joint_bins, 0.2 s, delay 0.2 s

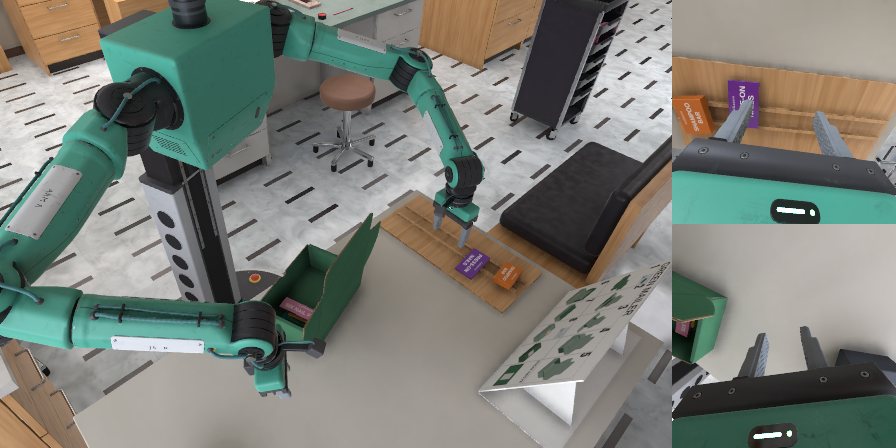R joints 61 75 -77 107 84 -67 -2, 516 -416 173, 9 17 -98, 56 -83 -9, 40. L joints 71 32 -90 79 76 -76 -64, 657 184 105, 0 0 -100, -92 39 0, 77. Torso joints 770. Base. Camera 808 -765 1014, -33 64 -69, 88 47 1

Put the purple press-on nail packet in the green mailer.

128 129 128 129 128 128 128 94 128 129 128 130 128 128 129 178 128 153 131 128
